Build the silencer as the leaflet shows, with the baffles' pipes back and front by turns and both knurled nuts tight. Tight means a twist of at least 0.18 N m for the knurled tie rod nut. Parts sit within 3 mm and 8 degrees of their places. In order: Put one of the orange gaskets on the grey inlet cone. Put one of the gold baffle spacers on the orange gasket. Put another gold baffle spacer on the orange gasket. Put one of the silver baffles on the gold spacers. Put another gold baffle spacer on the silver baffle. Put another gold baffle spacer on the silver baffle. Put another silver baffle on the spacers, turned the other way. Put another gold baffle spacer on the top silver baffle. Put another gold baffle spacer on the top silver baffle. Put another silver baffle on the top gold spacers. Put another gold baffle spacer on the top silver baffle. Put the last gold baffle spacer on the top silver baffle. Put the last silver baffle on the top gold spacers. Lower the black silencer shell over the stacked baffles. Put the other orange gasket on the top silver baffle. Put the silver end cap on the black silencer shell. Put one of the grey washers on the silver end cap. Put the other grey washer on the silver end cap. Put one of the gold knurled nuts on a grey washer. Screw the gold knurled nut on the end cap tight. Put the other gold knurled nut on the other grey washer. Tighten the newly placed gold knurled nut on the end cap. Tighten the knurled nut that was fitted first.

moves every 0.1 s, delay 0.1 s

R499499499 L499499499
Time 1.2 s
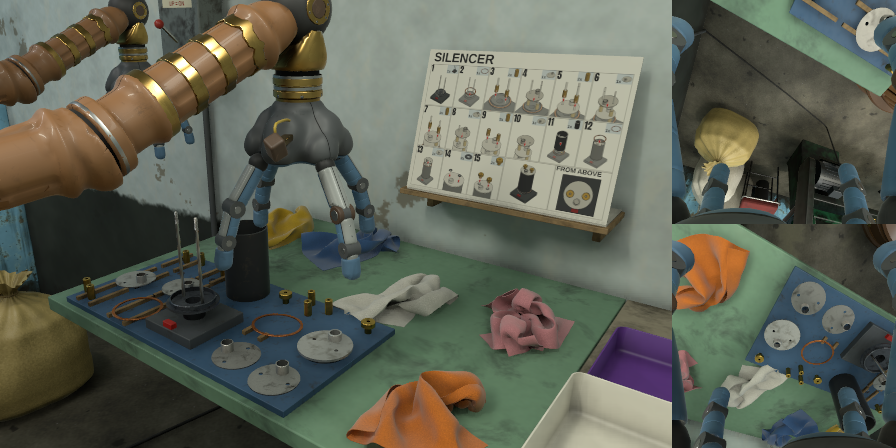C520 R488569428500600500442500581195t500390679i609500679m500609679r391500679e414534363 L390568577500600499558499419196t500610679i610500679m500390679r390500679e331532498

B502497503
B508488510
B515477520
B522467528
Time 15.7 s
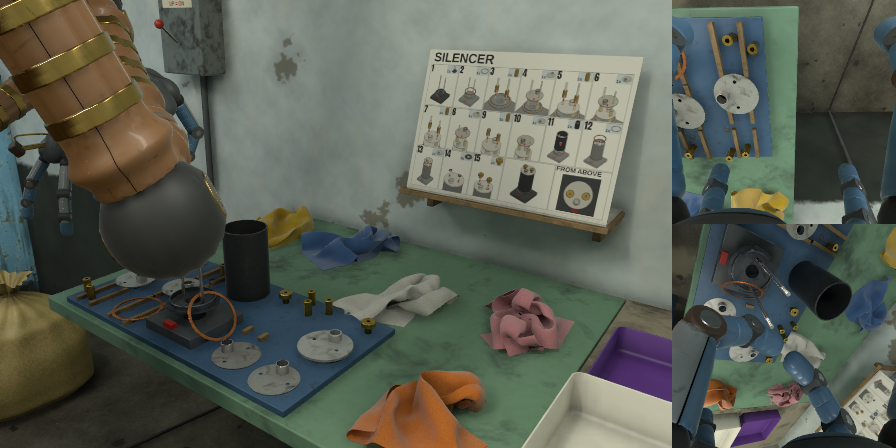C520 R432561479520592533580465549009t500485662i638500664m500514662r362500664e459544372 L370593533500600500401500489196t500610679i610500679m500390679r390500679e326553444

R502516499509523512500
R502516499509523513500
R502517497508523513500
R502517497508522513500
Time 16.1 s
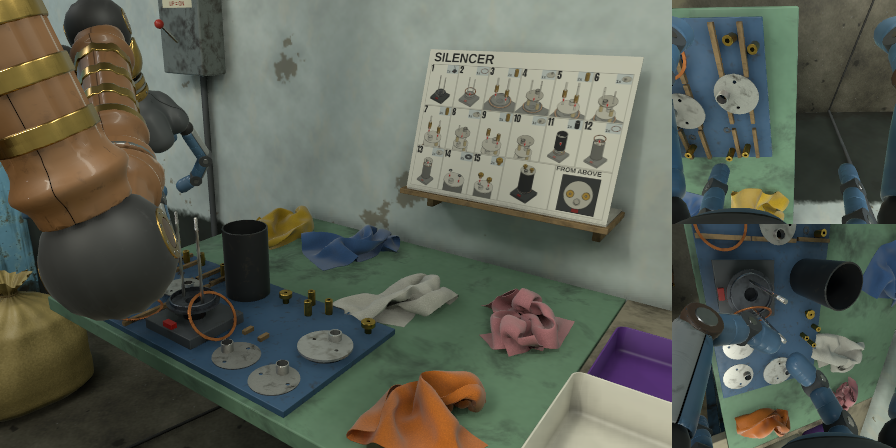C520 R433569479516591539598480507015t500483663i646500658m500517663r354500657e451547360 L370593533500600500401500489196t500610679i610500679m500390679r390500679e326552444

R502515497507520512500
R502512497505516510500
R501506498503508506500
hold
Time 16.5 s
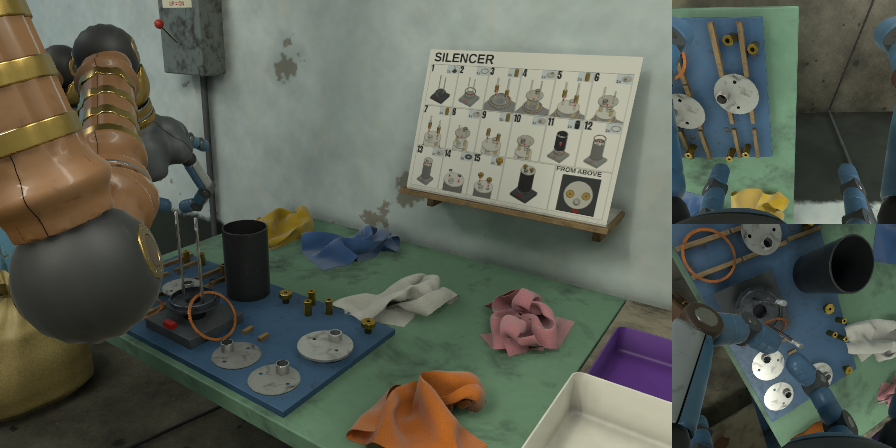C520 R433575479513589544598496479015t500483663i646500658m500517663r354500657e451547352 L370593533500600500401500489196t500610679i610500679m500390679r390500679e326552444

hold
R503503497497498496500
R506509495495497493500
R505520496496497495500
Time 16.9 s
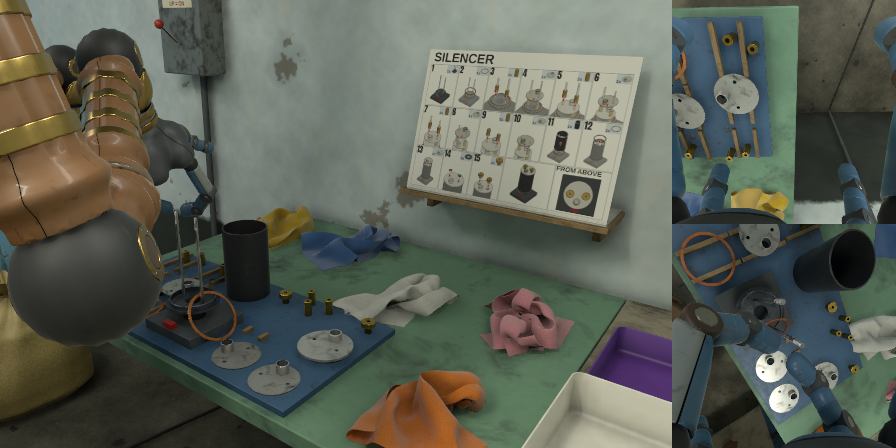C520 R434576479512589544597499475015t500483663i646500658m500517663r354500657e451547352 L370593533500600500401500489196t500610679i610500679m500390679r390500679e326552444

R502530497
R501535498500500499500
R500535498
R498532499
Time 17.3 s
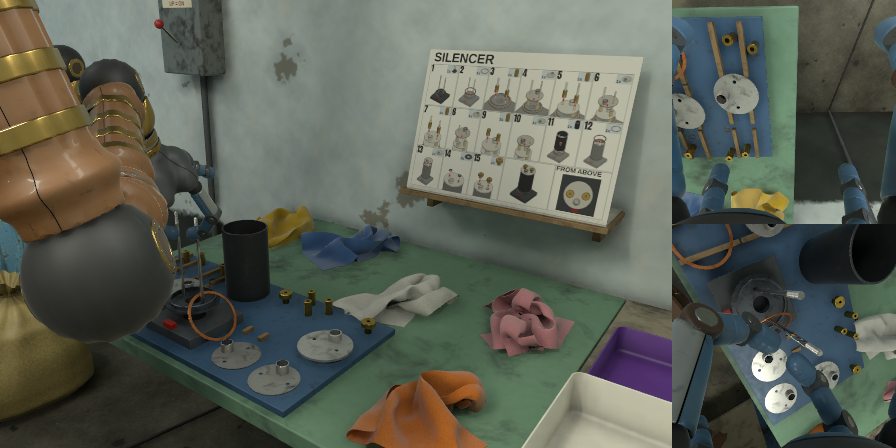C520 R436589478517590540597492478015t500483663i646500658m500517663r354500657e454546351 L370593533500600500401500489196t500610679i610500679m500390679r390500679e326552444

R498528499
R499525499e498500497
R500523499
R499522499
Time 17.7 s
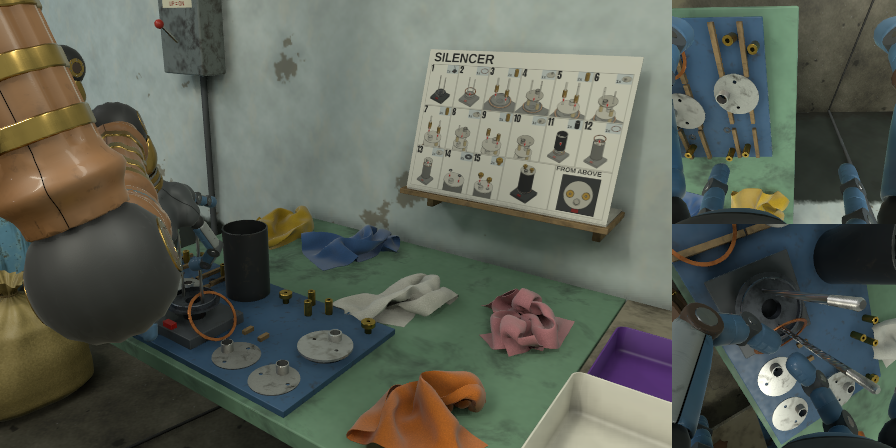C520 R436602478517590541597492478015t500483663i646500658m500517663r354500657e455545349 L370593533500600500401500489196t500610679i610500679m500390679r390500679e326552444

R500519499
R500511499
hold
hold
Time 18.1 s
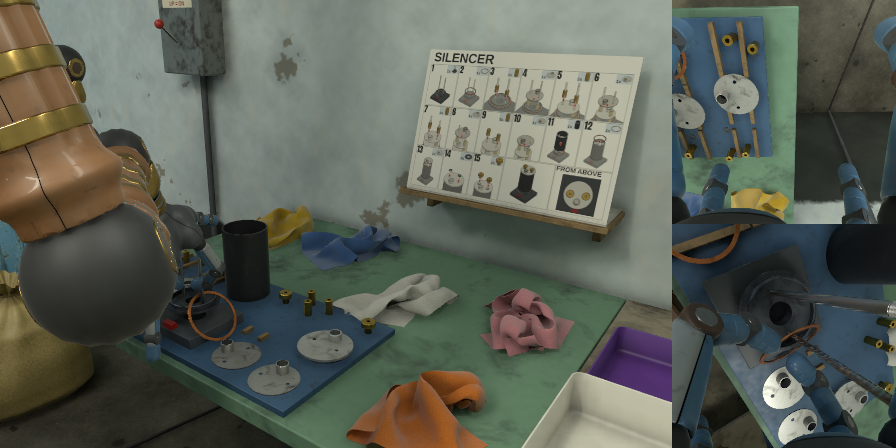C520 R436610478517590541597492478015t500483663i646500658m500517663r354500657e455545349 L370593533500600500401500489196t500610679i610500679m500390679r390500679e326552444

hold
R500504500499506500500
R501509501499512499500
R501511502499513498500
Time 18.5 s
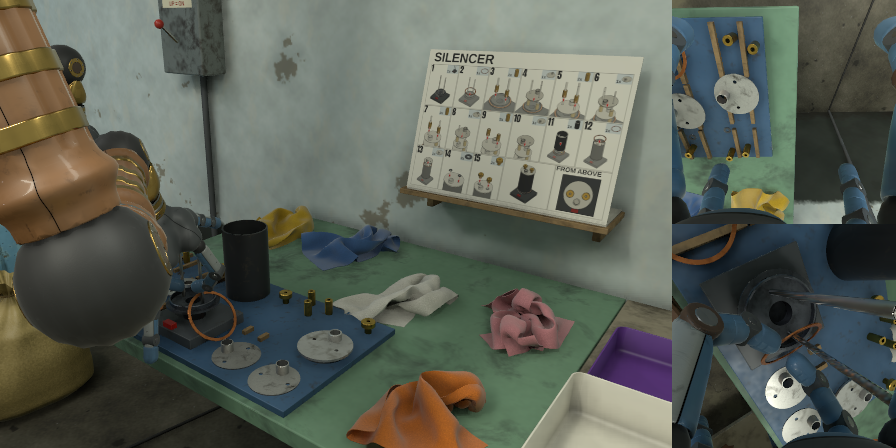C520 R436612478519590539596492472015t500483663i646500658m500517663r354500657e454546350 L370593533500600500401500489196t500610679i610500679m500390679r390500679e326552444

R501510501500510498500
R500509499
R500507498500502499500
R501504498
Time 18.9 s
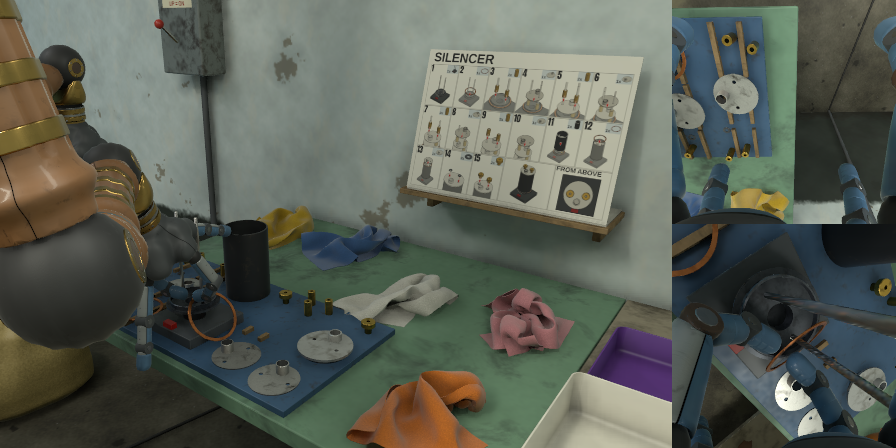C520 R437616478526590536592490461015t500483663i648500655m500517663r354500657e448548352 L370593533500600500401500489196t500610679i610500679m500390679r390500679e326552444

R501502499i497501503
Ri496501504
R500500499499500501500i495501505
R500500499i494501506
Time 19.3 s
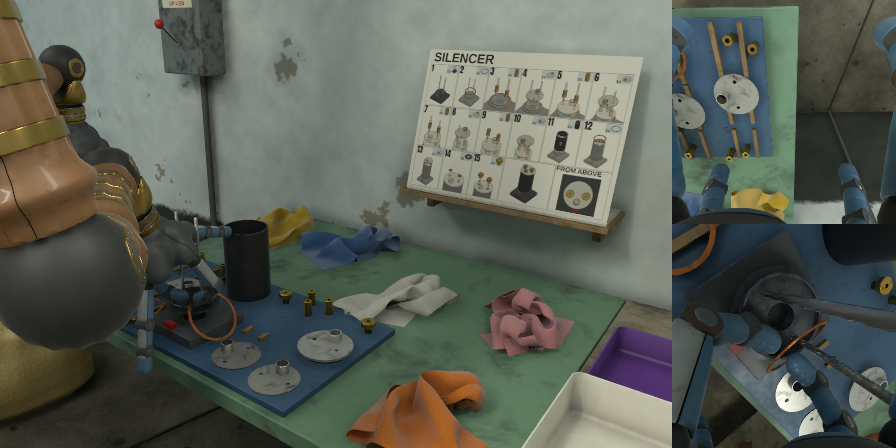C520 R437617478526589537591489461015t500483663i649500654m500517663r354500657e448548352 L370593533500600500401500489196t500610679i610500679m500390679r390500679e326552444

Ri495501504
Rt500503500m500497500
Rt500505500i498500501m500495500
Rt500505500i501500499
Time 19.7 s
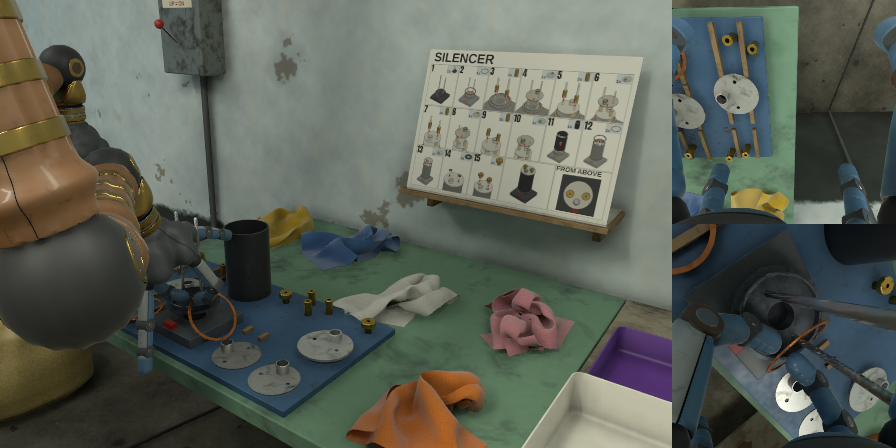C520 R437617478526589537591490461012t500484663i645500658m500516663r354500657e448548352 L370593533500600500401500489196t500610679i610500679m500390679r390500679e326552444

Rt500505500m500495500
Rt500505500m500495500
Rt500505500m500495500
Rt500500499m500499499
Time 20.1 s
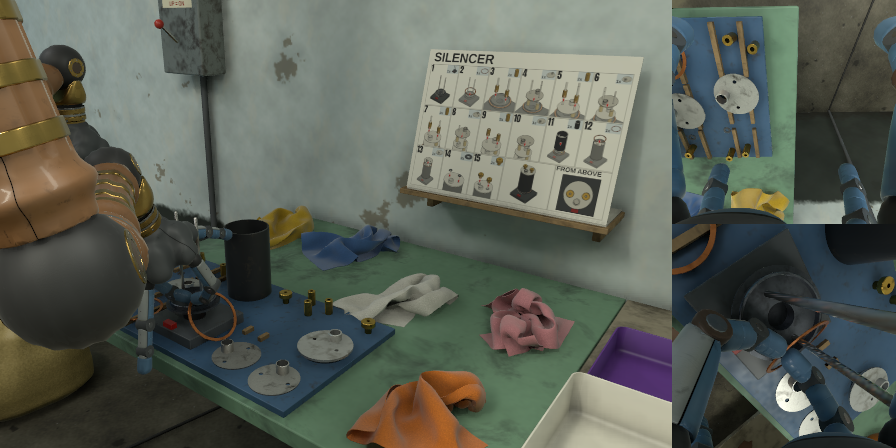C520 R437617478526590536591490461000t500491663i646500657m500510663r354500657e448548352 L370593533500600500401500489196t500610679i610500679m500390679r390500679e326552444

Rt500501498i497500503m500496497r502500502
Rt500502498i494500505m500496496r506500505
Ri492500506m500495497r508500507
Rt500502499i492500506r508500506
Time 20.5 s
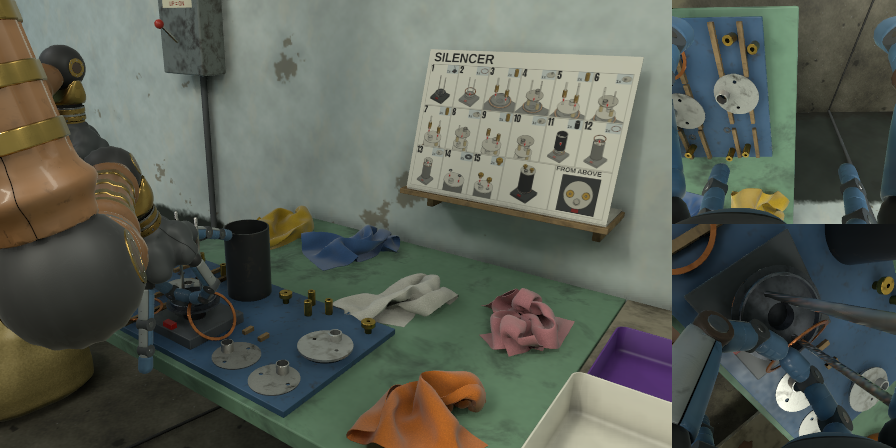C520 R437617478526590536591490461000t500492662i645500658m499509662r357500661e448548352 L370593533500600500401500489196t500610679i610500679m500390679r390500679e326552444

Ri492500506m501495496r508500506
Rr508500506
Rt500502499i492500506r508500505
Rm501494496r508500505
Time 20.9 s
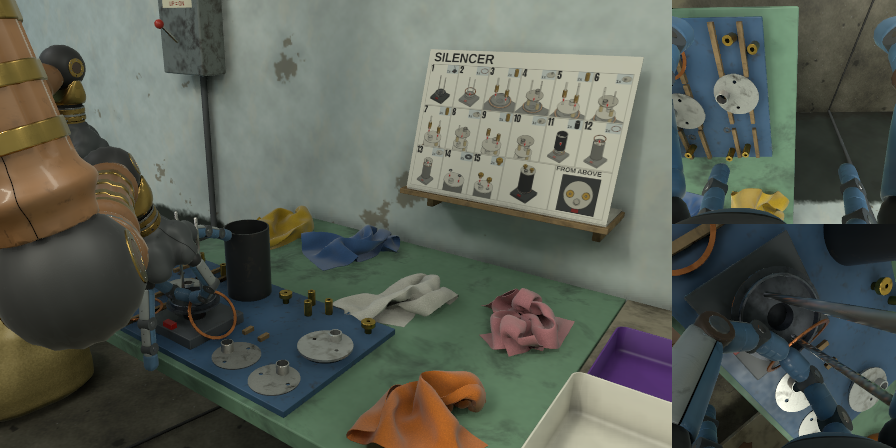C520 R437616478526589537591490461000t500492661i643500659m499508663r367500668e448548352 L370593533500600500401500489196t500610679i610500679m500390679r390500679e326552444

R500500499t500503498m501493494r507500504
R500498499t500504497m501491492r507500504
R499494499i492500506m500490492r507500504
R498491499t500504497i492500506r506500503
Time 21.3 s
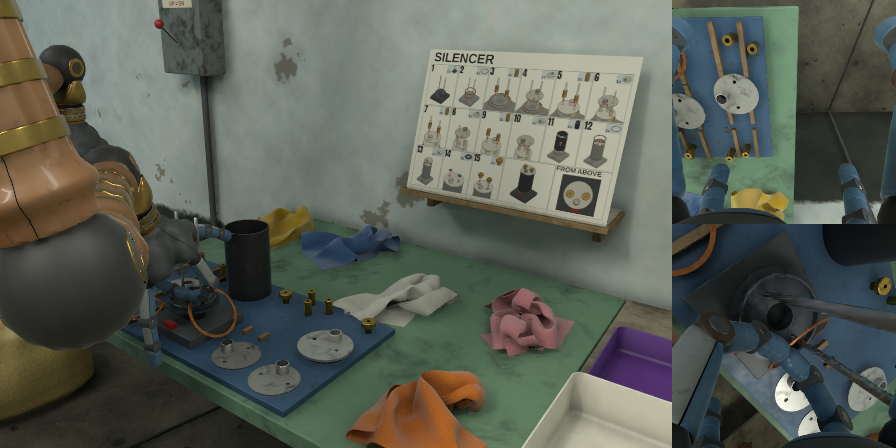C520 R437616478526589537591490461000t500493661i638500663m500508662r376500673e448548352 L370593533500600500401500489196t500610679i610500679m500390679r390500679e326552444

R496489501t500502499i492500505m500493495r505500502
R495488501t500501500i492500505m501496496
R495489501i493500504r500500499
R497493500i496500503r497500498
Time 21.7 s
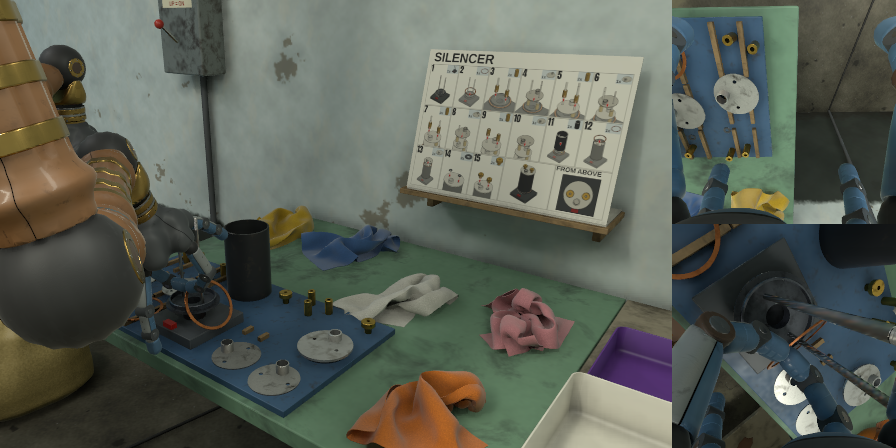C520 R436612479525590536591490461000t500493661i630500669m500508663r382500676e447548353 L370593533500600500401500489196t500610679i610500679m500390679r390500679e326552444

Ri497500502m500495496r496500498
Ri497500502r496500499
Ri497500502r497500499
R500498499
R500487499e496502500
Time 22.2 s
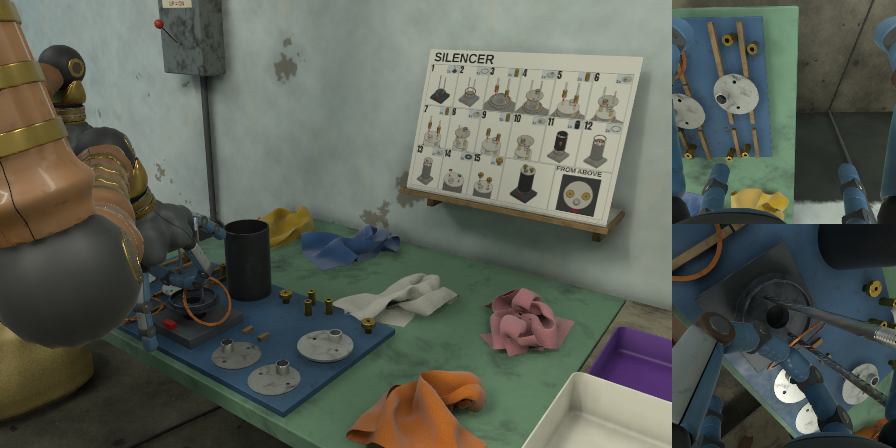C520 R435610479525590536591490461000t500493661i625500672m499508663r377500674e446548353 L370593533500600500401500489196t500610679i610500679m500390679r390500679e326552444

R499475498e495502501
R499469499
R499468500i499500501m501493495r501500500
R499468500i496500502m501492494r504500502
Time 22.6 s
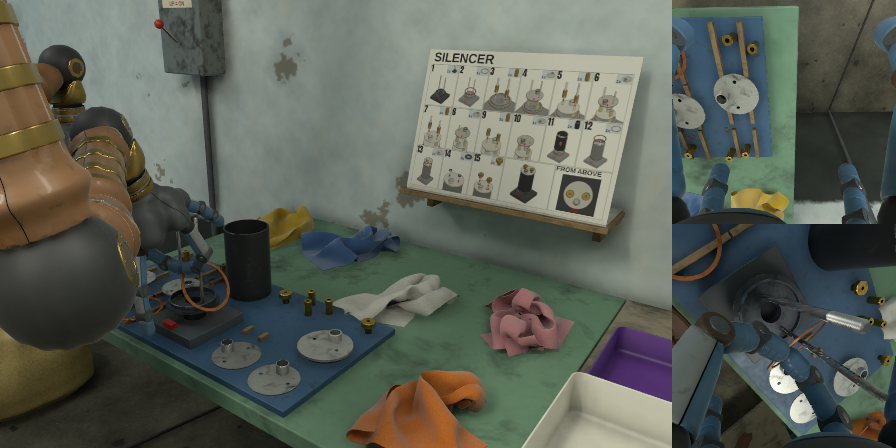C520 R435601479525590536591490461000t500493661i624500673m499508663r377500673e446549353 L370593533500600500401500489196t500610679i610500679m500390679r390500679e326553444

R499467500t500502499i495500503m501491493r505500502
R500467500i494500503m500491492r505500502
R500467499t500503498m500490491r504500502e485504508
R500467498t500504498i497500501m500489491
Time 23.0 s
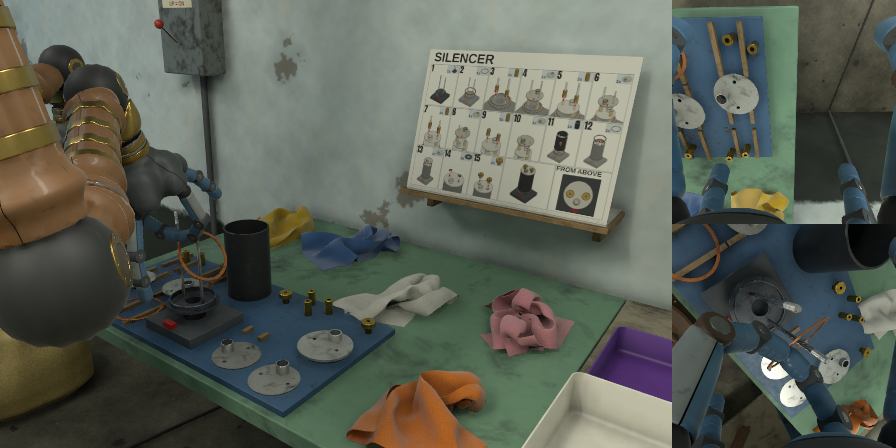C520 R435587479525590536592490461000t500493661i619500676m500508663r382500675e443550356 L370593533500600500401500489196t500610679i610500679m500390679r390500679e326553444

R499468499
R500468499r501500501
R500467499t500503498
R500467499
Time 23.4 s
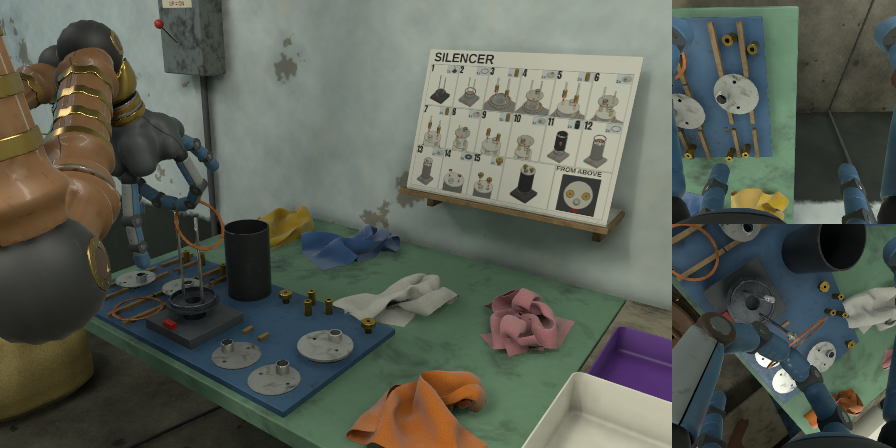C520 R435573479525590536592490461000t500493661i616500677m499508663r384500677e437551360 L370593533500600500401500489196t500610679i610500679m500390679r390500679e326553444

R500468498
R500472498
R500477498499499499500
R499484499497493496500
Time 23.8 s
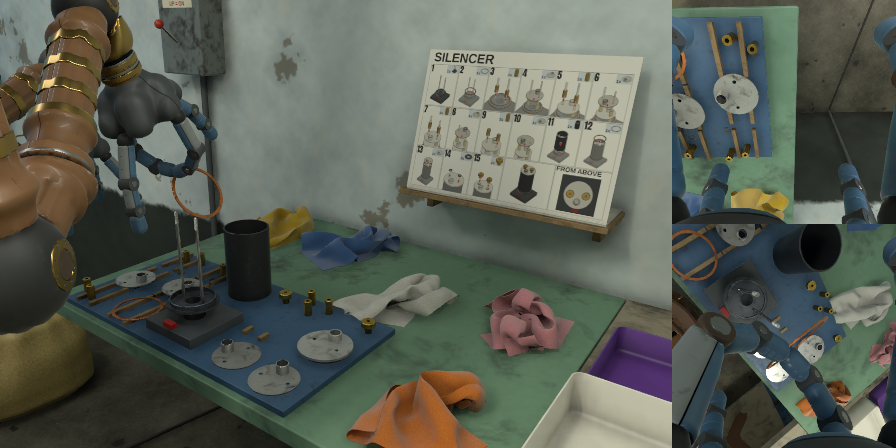C520 R435559479525590536592490461000t500493661i616500677m499508663r384500677e426553366 L370593533500600500401500489196t500610679i610500679m500390679r390500679e326553444

R498490499495486494500
R497494499494482493500
R497497499494481492500
R497499499494481492500
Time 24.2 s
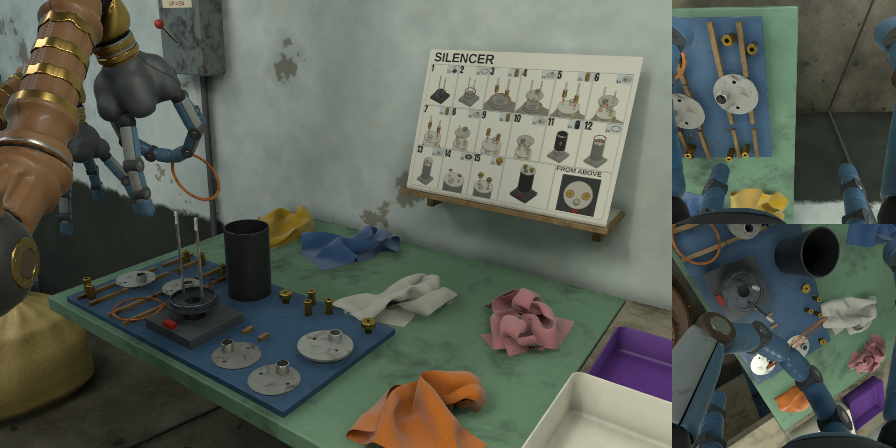C520 R434554479525591534596482480000t500493661i616500677m499508663r384500677e416553370 L370593533500600500401500489196t500610679i610500679m500390679r390500679e326553444

R498500499493481493500
R498500499493482493500
R497500499494482493500e495499504
R497500498494481494500
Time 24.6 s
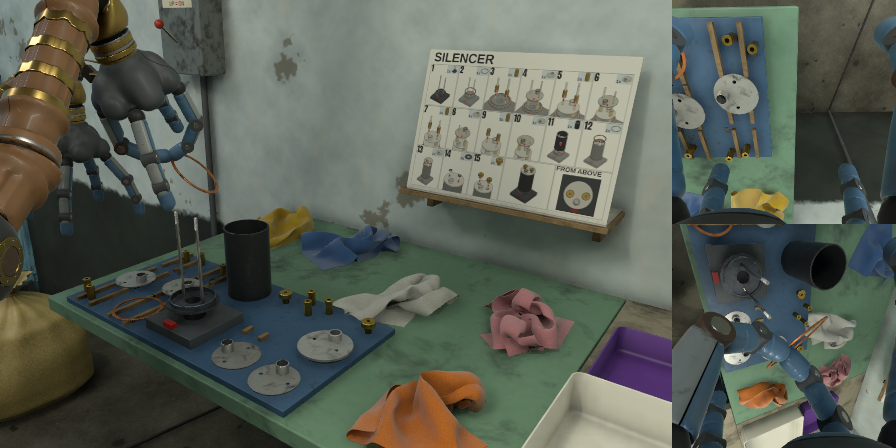C520 R433554479525591533596472507000t500493661i616500677m499508663r384500677e411552372 L370593533500600500401500489196t500610679i610500679m500390679r390500679e326553444

R498500498494481494500i499500500m501489490
R497500499494480494500
R497500498494480494500
R497500498494481494500
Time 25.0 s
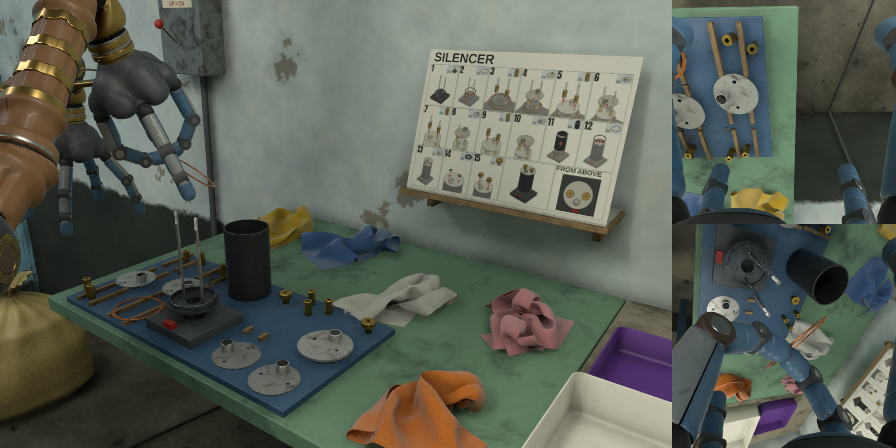C520 R432555479524592531584464541000t500493661i615500677m499508663r384500677e410552373 L370593533500600500401500489196t500610679i610500679m500390679r390500679e326552444

R497500499494481494500
R497500499494481494500
R497500499494483495500
R499500498496490497500
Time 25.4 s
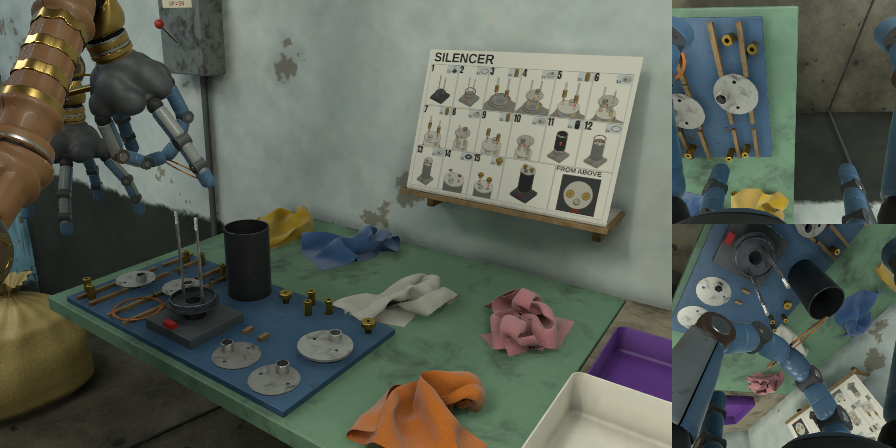C520 R431555479524592530564462566000t500493661i615500677m499508663r384500677e408552374 L370593533500600500401500489196t500610679i610500679m500390679r390500679e326552444

hold
Rt500501500r501500500
R500499499t500499501m501492493
Ri503500499m501494494r497500498
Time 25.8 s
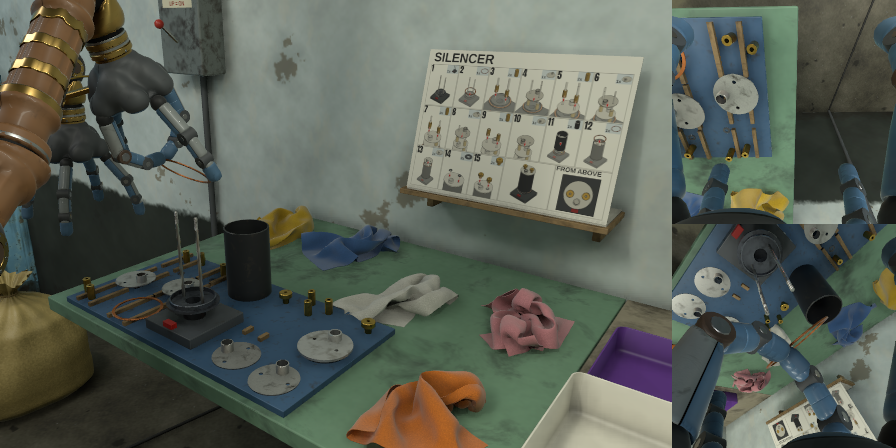C520 R430555479524593529557463573000t500493661i615500677m499508663r384500677e407552375 L370593534500600500401500489196t500610679i610500679m500390679r390500679e326552444

R499502499i506500498r495500497
R496514499i506500498r494500497
R494528499i505500498r495500498
R496538498m500493494e544503477
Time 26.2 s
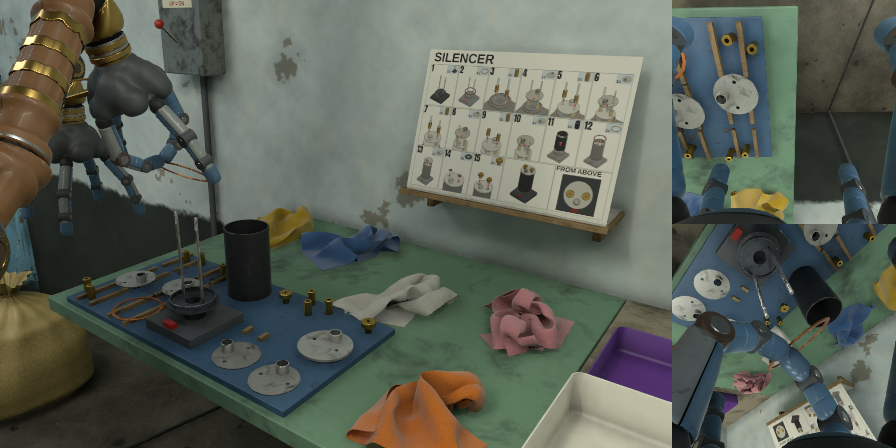C520 R429558479524593529557463573000t500493662i620500675m500508663r381500675e409552373 L370593534500600500401500489196t500610679i610500679m500390679r390500679e326552444

R499544498t500501500i499500500m500492493r501500500e545500477
R501546497i497500501m500491492r504500502e540499479
R501545497t500502499i496500502m500490491r505500502e532498482
R503544500t500503499i496500502e524497486
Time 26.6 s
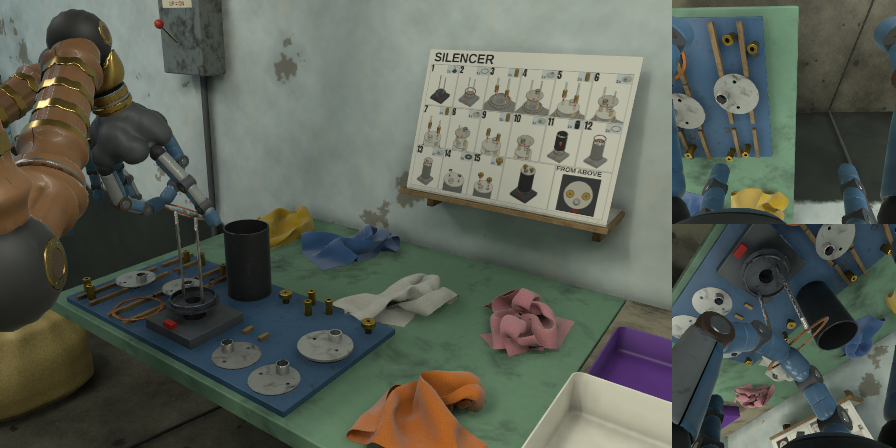C520 R428576479524593528557463573000t500493661i620500675m500508663r380500675e427552365 L370593533500600500401500489196t500610679i610500679m500390679r390500679e326552444

R505544503m501488490r503500501e517497490
R505544504r502500501e511499493
R504541504i498500501e506500495
R501530501e506499496
